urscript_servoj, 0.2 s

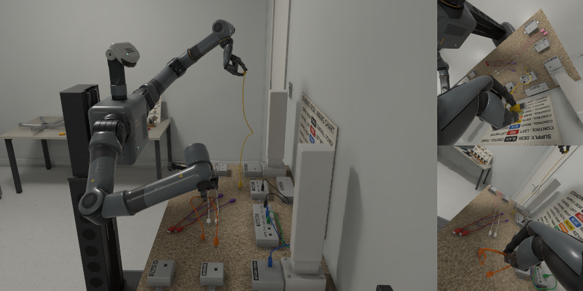R joints 0 55 18 104 -85 97 117, 418 -321 235, 1 3 -100, 27 96 3, 0, tips 16 41 123, 24 49 125, 6 45 64, -14 43 56. L joints 107 83 -68 77 -63 98 37, 563 259 588, 82 -10 -56, 55 35 75, 3, tips 18 -32 124, 25 -59 125, 6 -45 63, -14 -43 56. Torso joints 648. Base. Camera 497 -1399 808, -3 94 -34, 100 3 0
servoj([0.0006, 0.9639, 0.3162, 1.8181, -1.4835, 1.6946, 2.0506]) # right
rq_move(255) # right
set_thumb([0.016, 0.041, 0.123]) # right
set_index([0.024, 0.049, 0.125]) # right
set_middle([0.006, 0.045, 0.064]) # right
set_ring([-0.014, 0.043, 0.056]) # right
servoj([1.8734, 1.4505, -1.1954, 1.3443, -1.1022, 1.7072, 0.6451]) # left
rq_move(246) # left
set_thumb([0.018, -0.032, 0.124]) # left
set_index([0.025, -0.059, 0.125]) # left
set_middle([0.006, -0.045, 0.063]) # left
set_ring([-0.014, -0.043, 0.056]) # left
set_torso([0.648])
set_base([0.000, 0.000, 0.0000])

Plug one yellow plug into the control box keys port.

servoj([0.0053, 0.9638, 0.2993, 1.7427, -1.4975, 1.6867, 1.9707]) # right
set_thumb([0.019, 0.056, 0.117]) # right
set_index([0.022, 0.034, 0.117]) # right
set_ring([-0.013, 0.043, 0.056]) # right
servoj([1.8518, 1.4402, -1.2102, 1.4329, -1.1078, 1.6545, 0.8240]) # left
rq_move(255) # left
set_thumb([0.021, -0.042, 0.121]) # left
set_index([0.024, -0.049, 0.121]) # left
set_base([0.000, 0.000, -0.0001])
